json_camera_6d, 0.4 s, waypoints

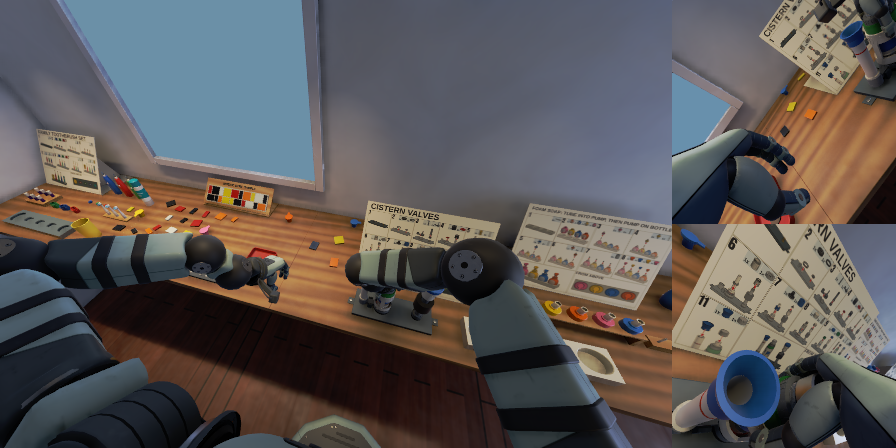R 157 204 698, 0 72 69, 80 -42 43, 59, tips 11 3 104, 18 75 105, 3 74 105, -11 72 103. L -161 163 637, 0 72 70, -36 65 -67, 28, tips 13 -19 105, 20 -59 105, 5 -60 105, -8 -34 55. Base. Head 16 44. Camera 753, 0 -72 -70
{"right": {"position": [0.157, 0.204, 0.698], "rotation": [-0.601, -0.553, 0.576, 0.799, -0.417, 0.433], "gripper": 0.059, "thumb": [0.011, 0.003, 0.104], "index": [0.018, 0.075, 0.105], "middle": [0.003, 0.074, 0.105], "ring": [-0.011, 0.072, 0.103]}, "left": {"position": [-0.161, 0.163, 0.637], "rotation": [0.935, 0.250, -0.253, -0.356, 0.650, -0.671], "gripper": 0.028, "thumb": [0.013, -0.019, 0.105], "index": [0.020, -0.059, 0.105], "middle": [0.005, -0.060, 0.105], "ring": [-0.008, -0.034, 0.055]}, "base": [0.000, 0.000, 0.000], "head": [0.280, 0.767]}

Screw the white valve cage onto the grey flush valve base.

{"right": {"position": [0.157, 0.204, 0.696], "rotation": [-1.000, -0.022, 0.013, 0.025, -0.696, 0.718], "gripper": 0.066, "thumb": [0.013, 0.000, 0.105], "index": [0.018, 0.078, 0.105], "middle": [0.003, 0.078, 0.105], "ring": [-0.011, 0.078, 0.103]}, "left": {"position": [-0.160, 0.163, 0.636], "rotation": [0.935, 0.253, -0.250, -0.356, 0.651, -0.671], "gripper": 0.028, "thumb": [0.012, -0.019, 0.105], "index": [0.020, -0.059, 0.105], "middle": [0.005, -0.060, 0.105], "ring": [-0.008, -0.034, 0.055]}, "base": [0.000, -0.001, 0.000], "head": [0.274, 0.766]}
